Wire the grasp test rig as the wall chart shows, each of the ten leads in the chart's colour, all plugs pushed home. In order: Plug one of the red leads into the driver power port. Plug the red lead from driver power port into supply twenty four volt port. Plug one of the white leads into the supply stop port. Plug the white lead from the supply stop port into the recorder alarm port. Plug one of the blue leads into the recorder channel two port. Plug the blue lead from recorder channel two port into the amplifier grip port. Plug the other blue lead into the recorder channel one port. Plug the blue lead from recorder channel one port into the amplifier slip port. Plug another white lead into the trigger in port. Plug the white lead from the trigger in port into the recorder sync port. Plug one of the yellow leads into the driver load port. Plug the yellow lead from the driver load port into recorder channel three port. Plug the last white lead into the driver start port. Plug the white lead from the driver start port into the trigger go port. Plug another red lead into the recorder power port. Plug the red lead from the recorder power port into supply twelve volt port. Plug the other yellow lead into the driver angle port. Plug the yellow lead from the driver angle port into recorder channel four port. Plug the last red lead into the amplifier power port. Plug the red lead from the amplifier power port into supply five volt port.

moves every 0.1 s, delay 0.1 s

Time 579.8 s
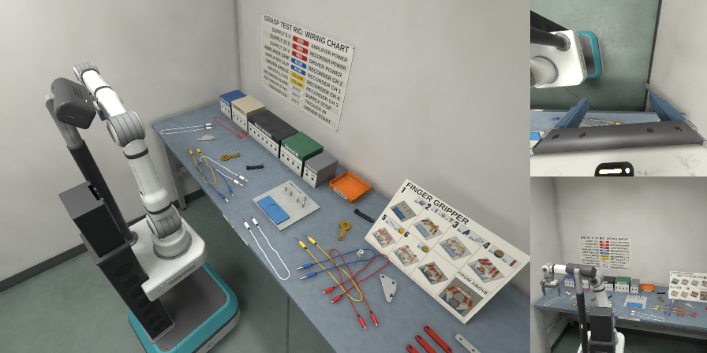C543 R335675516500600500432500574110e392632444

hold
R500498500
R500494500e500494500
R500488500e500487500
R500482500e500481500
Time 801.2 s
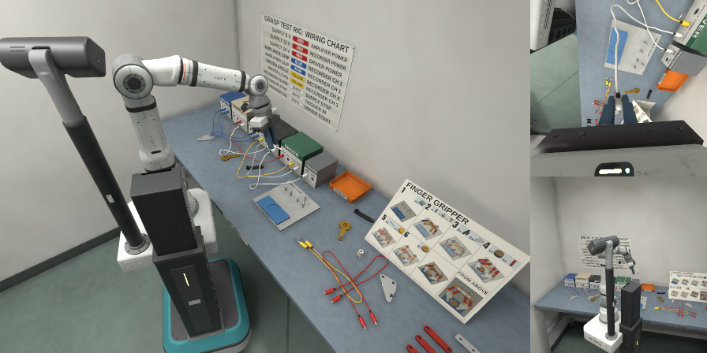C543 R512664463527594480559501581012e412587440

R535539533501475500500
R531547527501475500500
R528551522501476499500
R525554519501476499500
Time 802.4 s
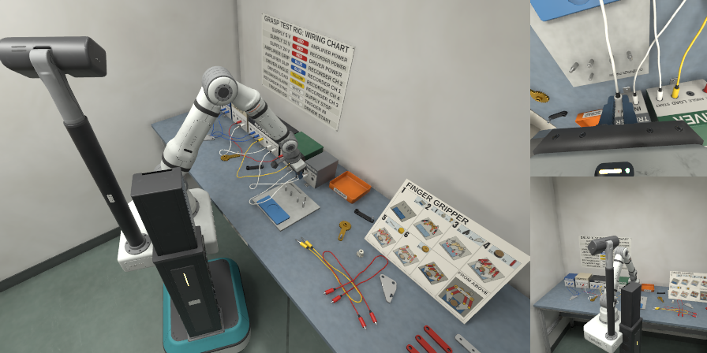C543 R545730491529594516450501587012e468603461

R509532502500493500500
R504517501
R501506500
hold
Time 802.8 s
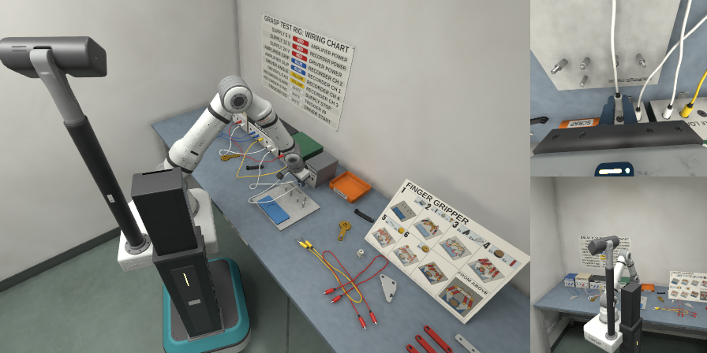C543 R549741492528594519442501581012e479612463

hold
hold
R505502503500499500500
R510503505
R509503505
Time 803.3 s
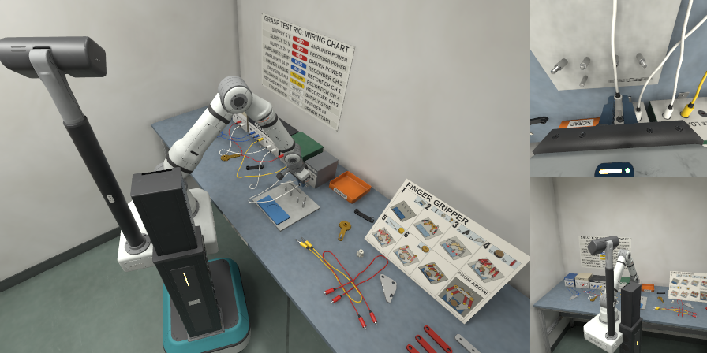C543 R550741492528594519441501581012e479612463

R506501504
R505500504
R506500505
R509500507
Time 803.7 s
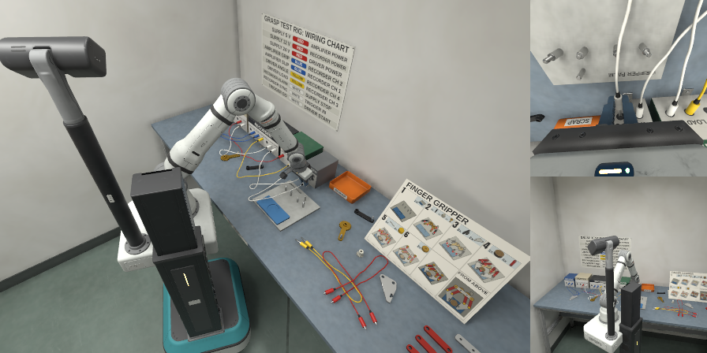C543 R553742494527594519441501581012e481614465

R512500508
R513499509
R514500510
R512500509501500499500
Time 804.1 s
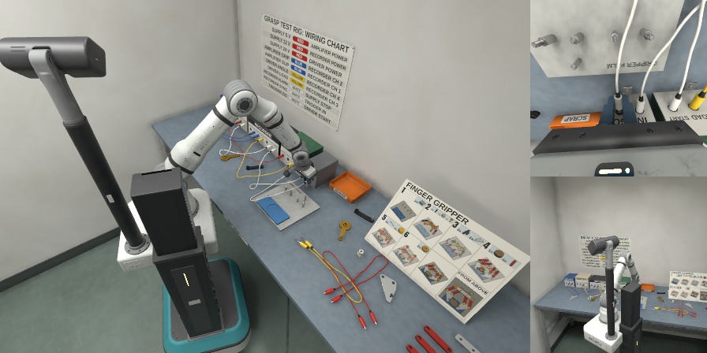C543 R557742497527594519441500581012e483617466

R513500509
R509500506
hold
hold
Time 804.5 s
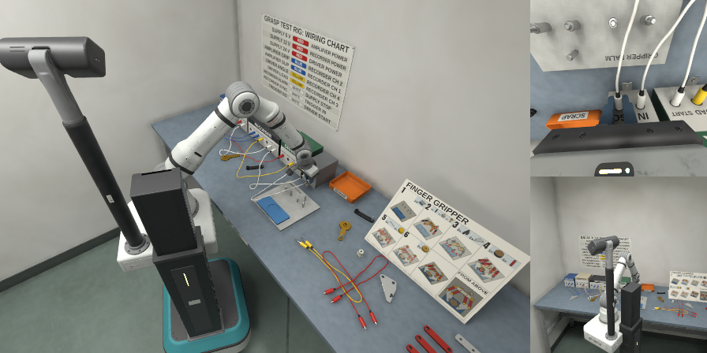C543 R559742499526595519441500581012e485618467

R505499504
R502499501
R499499499
hold
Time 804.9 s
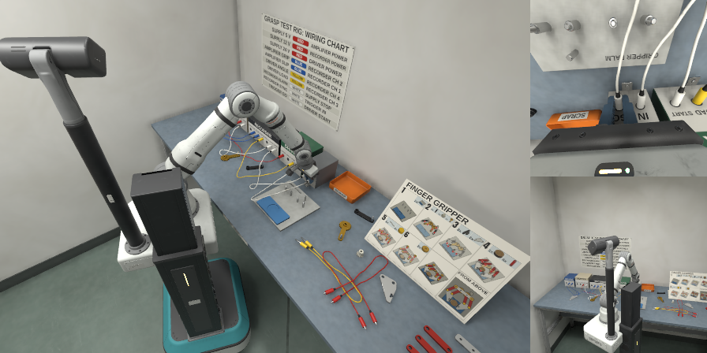C543 R559742499527594519441500581012e484618467

R498499499
hold
hold
R498499499500500500515
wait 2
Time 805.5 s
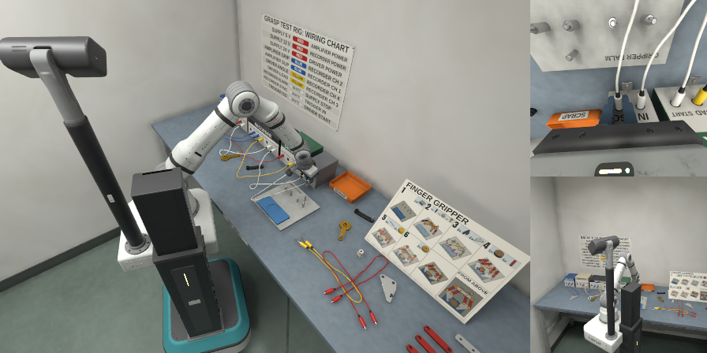C543 R559743499528594520441500581012e484618467

hold
hold
hold
hold
hold
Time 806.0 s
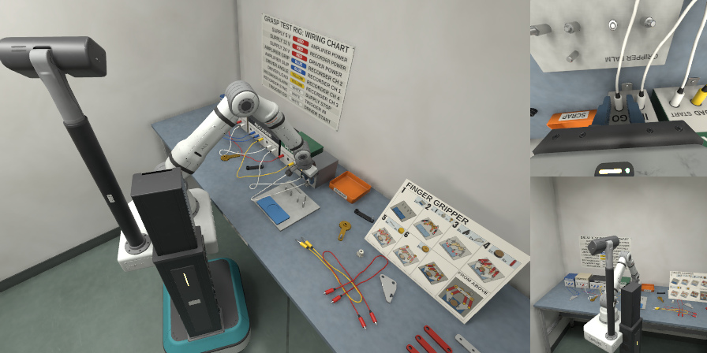C543 R559742499528594520441500581027e484617467

R495486493
R490472486500502500500
R489466474500511500500
R492469466500520500500
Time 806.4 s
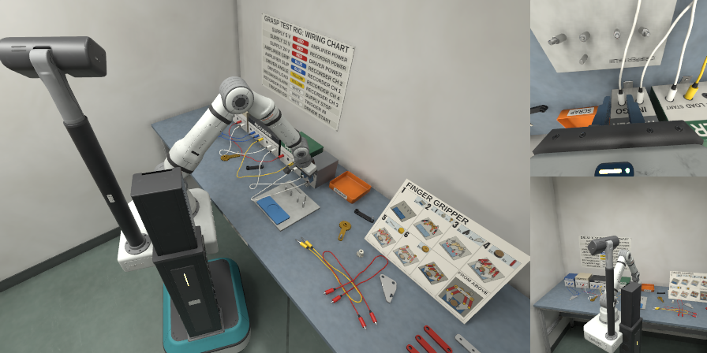C543 R557736496528594520442500582027e480613464

R496476463500525500500
R499481462500528500500
R502485462500529500500
R503488461500530500500
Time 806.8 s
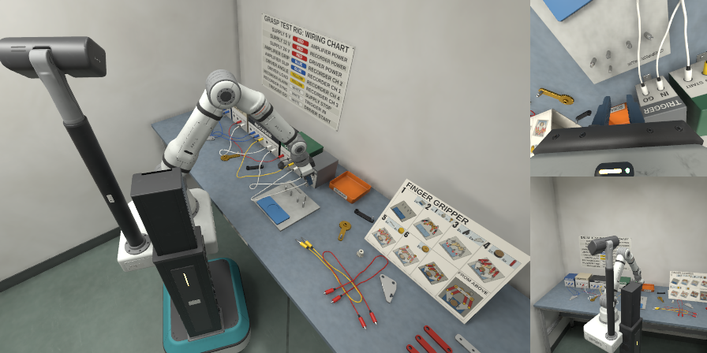C543 R554724478534594507480500598027e471604457

R503489461500530500500
R503490460500530500500
R504492460500530500500
R504493460500530500500
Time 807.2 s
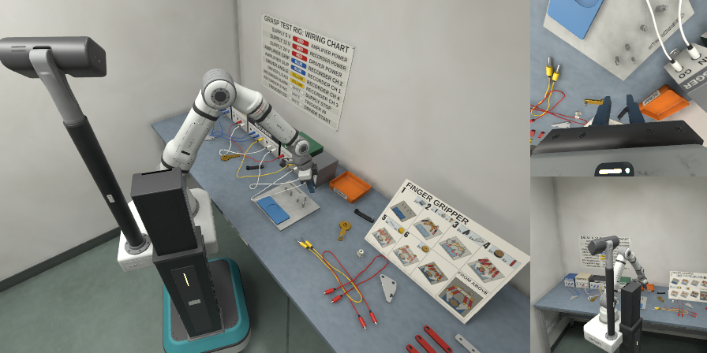C543 R555720460533594492525500597027e468602453

R504495460499530501500
R504496460499530501500
R504498460500529500500
R503499460500529499500
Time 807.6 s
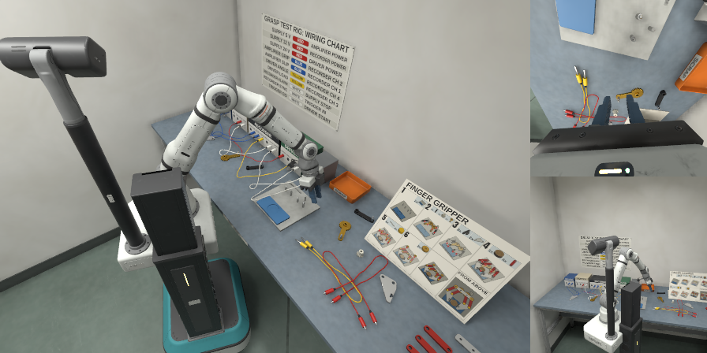C543 R557718442526594478565500576027e470603449

R503501460500530500500
R503502461499530500500
R503504461499529500500
R503505461500529500500
